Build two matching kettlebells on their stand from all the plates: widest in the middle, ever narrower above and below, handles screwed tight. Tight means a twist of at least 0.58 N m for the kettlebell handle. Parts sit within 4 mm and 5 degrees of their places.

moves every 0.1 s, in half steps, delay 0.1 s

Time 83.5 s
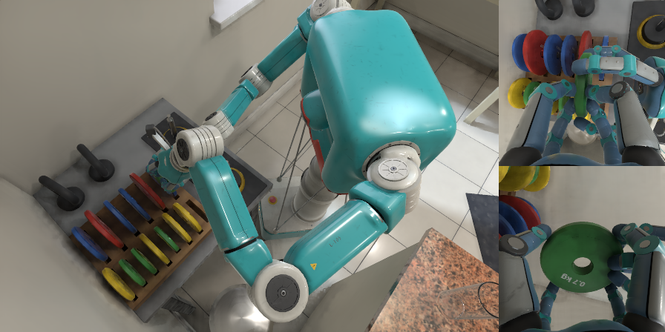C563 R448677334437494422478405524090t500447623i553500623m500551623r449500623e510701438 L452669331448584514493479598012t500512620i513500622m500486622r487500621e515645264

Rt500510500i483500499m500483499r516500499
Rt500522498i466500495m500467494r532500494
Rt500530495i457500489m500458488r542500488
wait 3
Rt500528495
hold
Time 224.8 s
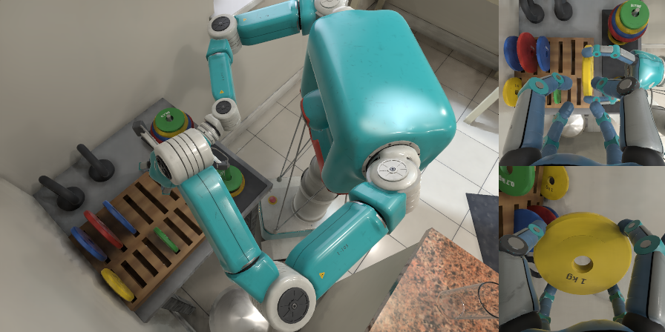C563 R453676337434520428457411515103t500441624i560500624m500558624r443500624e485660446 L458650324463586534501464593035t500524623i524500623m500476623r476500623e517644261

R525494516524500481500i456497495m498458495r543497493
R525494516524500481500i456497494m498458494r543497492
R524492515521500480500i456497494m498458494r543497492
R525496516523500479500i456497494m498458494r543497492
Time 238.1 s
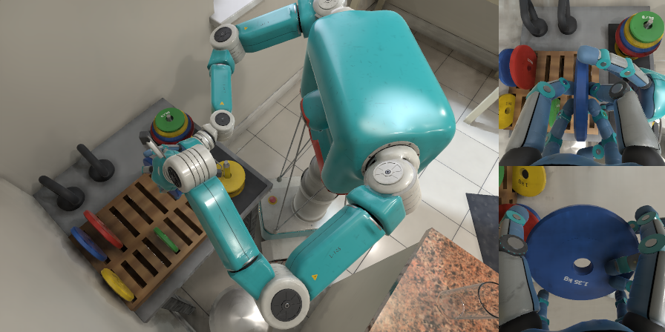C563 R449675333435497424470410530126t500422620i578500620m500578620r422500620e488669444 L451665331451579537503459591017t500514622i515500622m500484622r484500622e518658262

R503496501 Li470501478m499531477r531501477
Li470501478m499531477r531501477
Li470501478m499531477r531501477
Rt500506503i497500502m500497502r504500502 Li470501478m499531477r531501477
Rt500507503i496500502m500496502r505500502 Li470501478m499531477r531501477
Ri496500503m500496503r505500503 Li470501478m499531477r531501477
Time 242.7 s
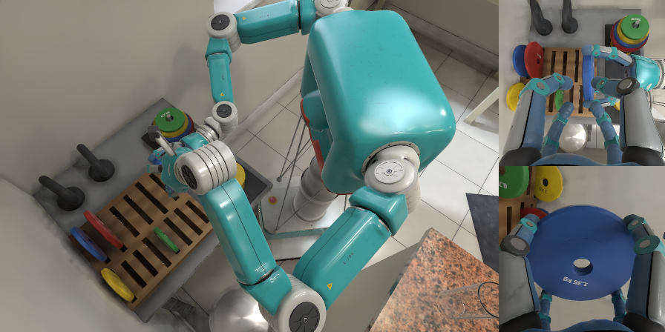C563 R453676336435515425459410518119t500433624i566500624m500566624r434500624e485660446 L460650324450579537503459591035t500524623i524500623m500476623r476500623e522650256

R526492518523500479500i453502498r547502498
R526490518523500479500i453502498r547502498
R526492518523500479500i453502498r547502498e497426499 L503496501
R524492519524500481500i453502498r547502498 L496502497
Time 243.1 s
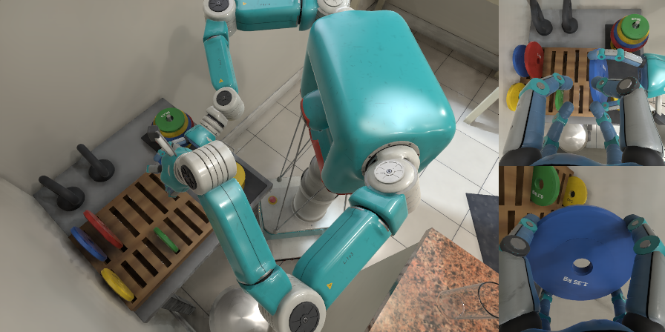C563 R458677340440538430445416502119t500433624i566500624m500566624r434500624e483646447 L460650324450579537503459591035t500524623i524500623m500476623r476500623e522650256

R526492518524500481500i453502498r547502498 L489510492
R526494518523500479500i453502498m499452498r547502498 L474520482503502501500
R527494517524500478500i453502498m499452498r547502498 L462528475504502503500
R528496514525500480500i453502498m499452498r547502498 L453534471505500504500
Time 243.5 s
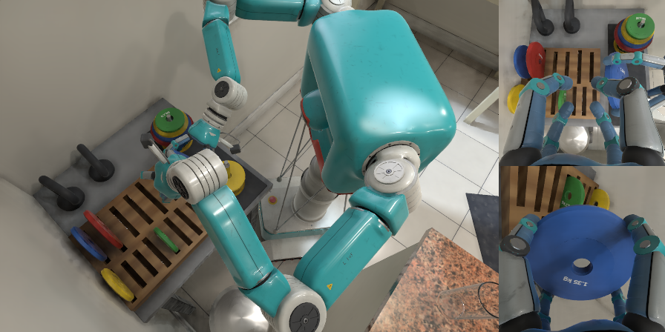C563 R463678344448559439432427487119t500433624i566500624m500566624r434500624e484632446 L456654321451578538504458591035t500524623i524500623m500476623r476500623e523651256

R528496514524500481500i453502498m499452498r547502498 L450536470
R529498516523500479500t500530502i453502498m499452498r547502498 L449538468502502504500
R529498516523500479500i453502498m499452498r547502498 L447540469503502505500
R531500515524500481500i453502498m499452498r547502498 L447540469505500504500
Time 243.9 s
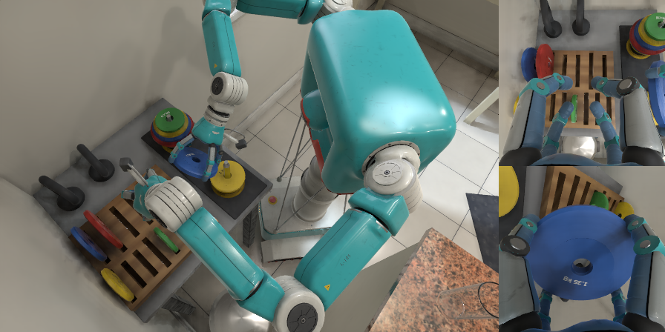C563 R468680347459577452422442475119t500433624i566500624m500566624r434500624e485624443 L444663314449576541506456590035t500524623i524500623m500476623r476500623e523656257

R530502513524500481500i453502498m499452498r547502498 L449540468504500503500
R533504514523500479500i453502498m499452498r547502498e507482478 L450540470504500503500
R533502514523500479500i453502498m499452498r547502498 L448538471503500505500
R533502514524500481500i453502498m499452498r547502498 L449538468503500505500
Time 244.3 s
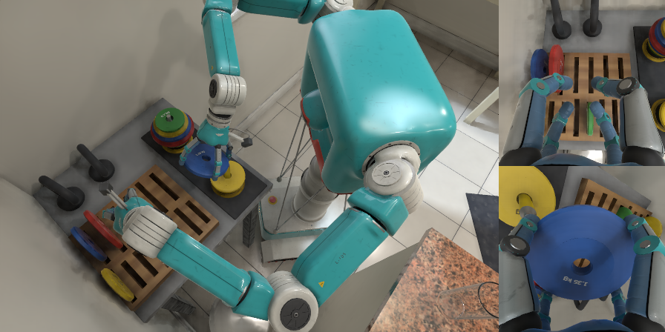C563 R475683350472590467414461466119t500433624i566500624m500566624r434500624e486621439 L432673307448574543507453588035t500524623i524500623m500476623r476500623e522661259

R534504513525500480500i453502498m499453498r547502498 L449538468504500503500
R533504514524500478500i453502498m499453498r547502498 L449540473504500503500
R533504514523500479500i453502498m499453498r547502498 L450544479502502504500
R530502513522500481500i453502498m499453498r547502498 L457546491502500504500
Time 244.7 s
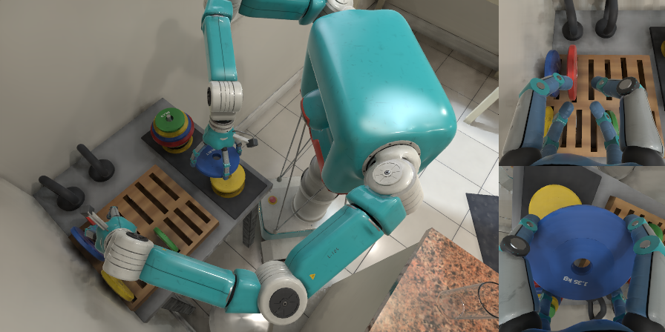C563 R482686354487598484410482461119t500433624i566500624m500566624r434500624e487621433 L420682301447571545508451587035t500524623i524500623m500476623r476500623e518663264

R528502510518500483500i453503498m499453498r547502498 L462546502
R523504508514500488500i453503498m499453498r547503498 L468544513
R515508508508500494500i453503498m499453498r547503498 L475542520
R507510505504500498500i453503498m499453498r547503498 L484530520
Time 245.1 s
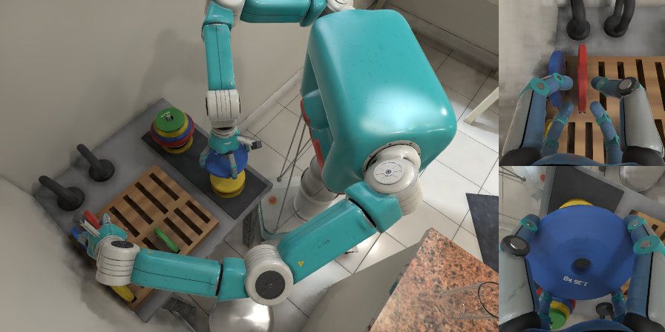C563 R487690356498600497409497459119t500433624i566500624m500566624r434500624e488623429 L412693302446571546509450586035t500524623i524500623m500476623r476500623e513664273

R504510503i453503498m499453498r547503498 L490518512
Ri453503498m499453498r547503498 L498506505
R503492501i453503498m499453498r547503498
Ri453503498m499453498r547503498
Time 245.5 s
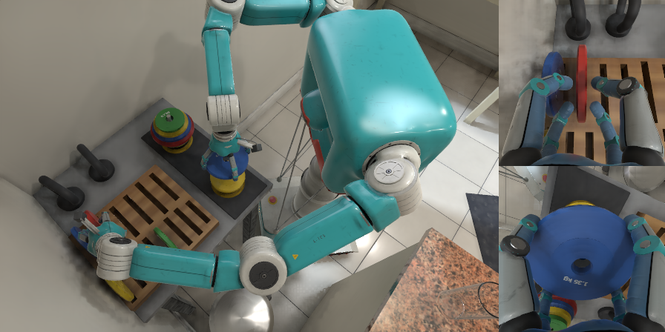C563 R487693356498600498409498459119t500434624i566500624m500566624r434500624e488625428 L409697304446570546509450586035t500524623i524500623m500476623r476500623e510665277

Ri453503498m499453498r547503498
Ri453503498m499453498r547503498 L501498502
R499492498i453503498m499453498r547503498 L497502504
R498498496i453503498m499453498r547503498 L493506508
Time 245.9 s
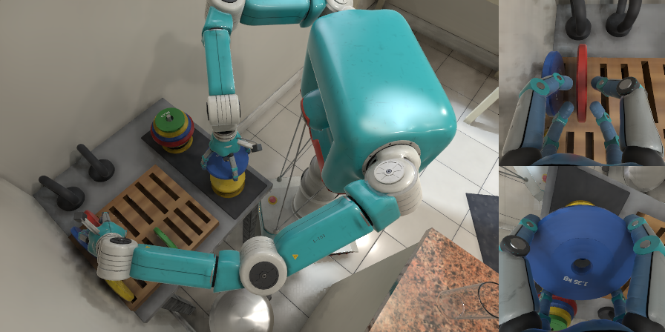C563 R487693356498600498409498459119t500434624i566500624m500566624r434500624e488625428 L409698304446571546509450586035t500524623i524500623m500476623r476500623e510665277

R499508498i453503498m499453498r547503498 L490512512
R500514500i453503498m499453498r547503498 L487516514498500501500
R503516501i453503498m499453498r547503498 L485518515
R504518500i453503498m499453498r547503498 L486518516
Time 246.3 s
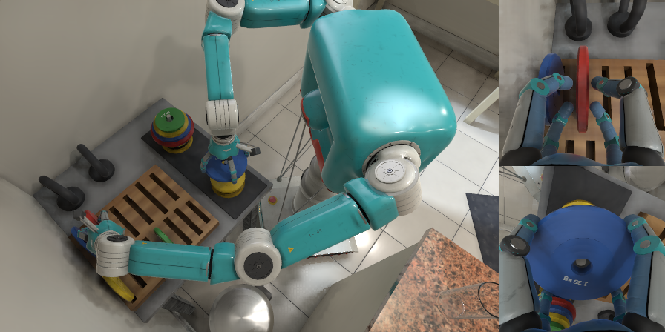C563 R486698356498600497409498459119t500434624i566500624m500566624r434500624e487628428 L406702306446571545509451587035t500524623i524500623m500476623r476500623e508664282

R504520500i453503498m499453498r547503498 L487514514
R503524501i453504498m499453498r547504498 L490510510
R501528502i453504498m499453498r547504498e500512496 L497504506
R503534501i453504498m499453498r547504498
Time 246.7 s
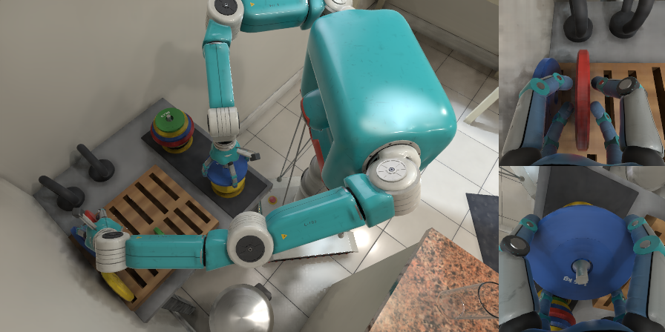C563 R486705356499600497409498459119t500433624i566500624m500566624r434500624e487632427 L403706309446571545509451587035t500524623i524500623m500476623r476500623e504662290

R502530499i453504498m498453498r547504498
R501524502i453504498m498453498r547504498 L502496499
R503512501i453504498m498453498r547504498
R503504501i453504498m498453498r547504498
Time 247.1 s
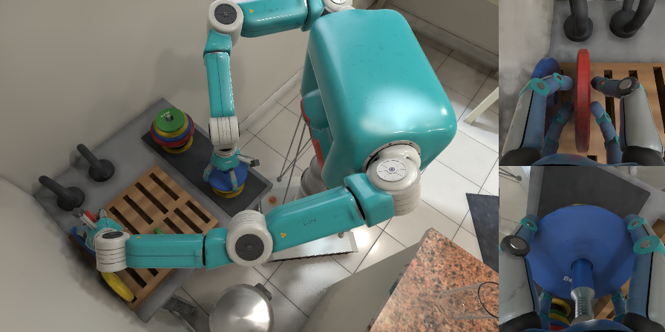C563 R486713356499600498409498459119t500433624i566500624m500566624r434500624e487636426 L403706309446571545509451587035t500524623i524500623m500476623r476500623e504661291

Ri453504498m498453498r547504498
R503490501i453504498m498453498r547504498
Ri453504498m498453498r547504498
Ri453504498m498453498r547504498
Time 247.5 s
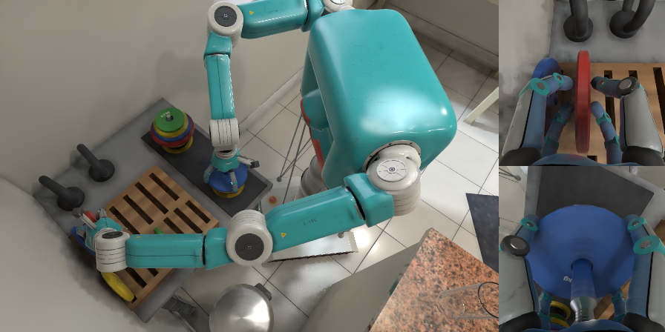C563 R486714356498600498409497459119t500434624i566500624m500566624r434500624e487638425 L403706309446571545509451587035t500524623i524500623m500476623r476500623e504661291

Ri453504498m498453498r547504498
Ri453504498m498453498r547504498
Ri453504498m498453498r547504498
Ri453504498m498453498r547504498
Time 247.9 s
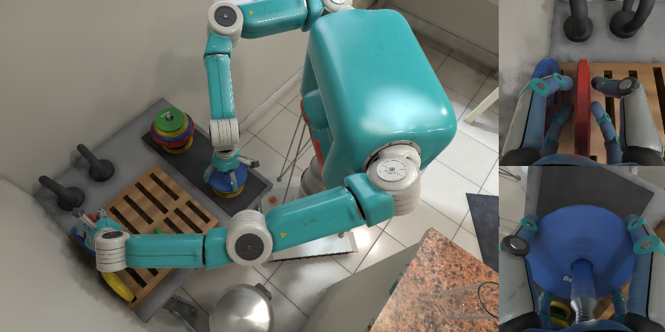C563 R486714356498600498409498459119t500434624i566500624m500566624r434500624e487638425 L403706309446571545509451587035t500524623i524500623m500476623r476500623e504661291

Ri453504498m498453498r547504498
Ri453504498m498453498r548504498
Ri453504498m498453498r548504498
Rt500529502i453504498m498453498r548504498 L506494499
Ri453504498m498453498r548504498 L509494495
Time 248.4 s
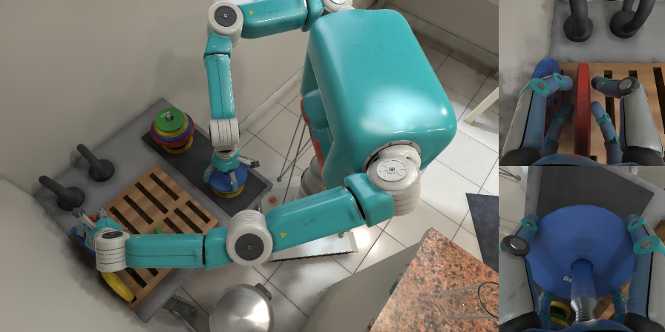C563 R486714356498600498409498459119t500434624i566500624m500566624r434500624e487638425 L403706309446571545509451587035t500524623i524500623m500476623r476500623e504661291

Ri453504498m498453498r548504498 L513496491
Ri453504498m498453498r548504498 L517496489
Ri453504498m498453498r548504498 L517494489
Ri453504498m498453498r548504498 L515494490
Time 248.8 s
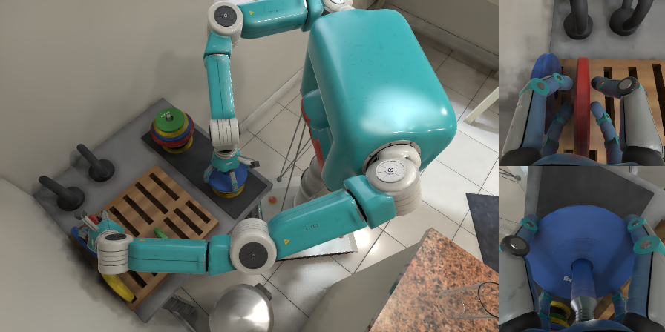C563 R486714356498600498409498459119t500433624i566500624m500566624r434500624e487638425 L405705307446571545509451587035t500524623i524500623m500476623r476500623e506664286

Ri453505498m498452498r548504498 L511494494
Ri453505498m498452498r548505498
Ri453505498m498452498r548505498
Ri453505498m498452498r548505498
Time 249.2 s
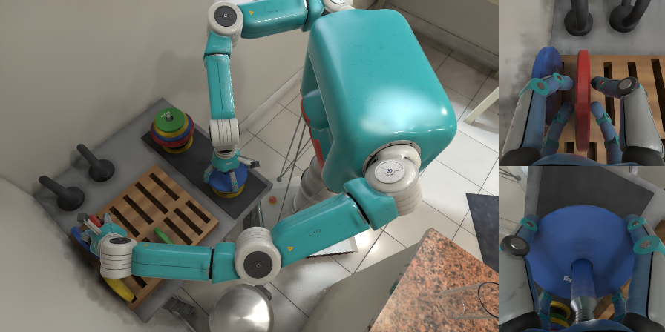C563 R486714356498600498409498459119t500433624i566500624m500566624r434500624e487638425 L407705305446571545509451587035t500524623i524500623m500476623r476500623e508666283

Ri453505498m498452498r548505498
Rt500514503i476502503m499476503r525502503 Lt500494500i494500500m500504501r505500500
Rt500501500i500500501m500500501r500500501
Rt500499500i501500500m500501500r499500500 Lt500494500i494500500m500505500r505500500
Rt500497500i502500500m500502500r498500500 Lt500494500i494500500m500506500r506500500
Rt500494499i506500499m500505499r495500499 Lt500500499i494500500m500506500r506500500
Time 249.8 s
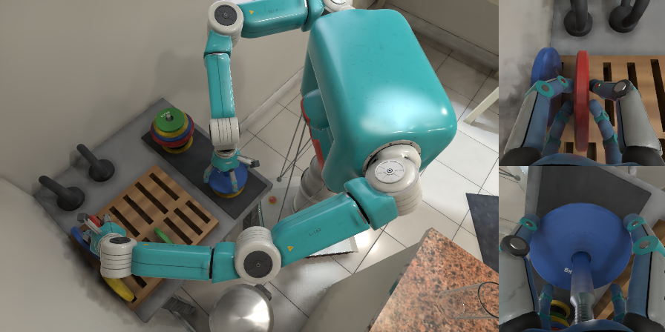C563 R486713356498600497409497459121t500433624i567500624m500567624r433500624e487637425 L407705306446571545509451587025t500518624i518500624m500480623r480500624e508666283

Rt500486494i515500494m500514494r485500494 Lt500501499i499500499m500506499r501500499
Rt500485492i516500492m500516492r484500492 Lt500493497i491500496m500507497r508500496
Rt500488493i512500493r488500493 Lt500482492i478500487m500519489r521500488
Rm500507495r493500495 Lt500475486i468500478m500530479r532500478
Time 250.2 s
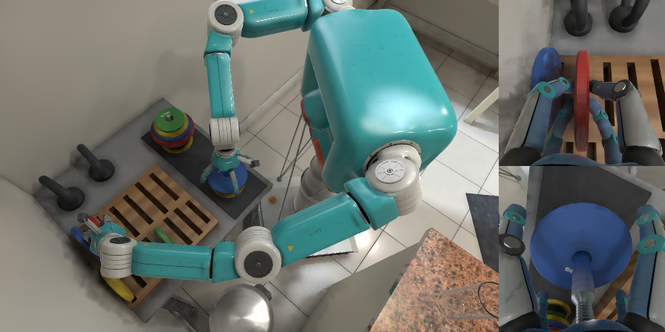C563 R487713356498600497409497459126t500418618i581500618m500581618r419500619e487637426 L407705306446571545509451587020t500517623i516500623m500484623r483500623e508666283

Lt500475484i466500474m500532475r534500475
Ri501500499m500502499
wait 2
L503496501
hold
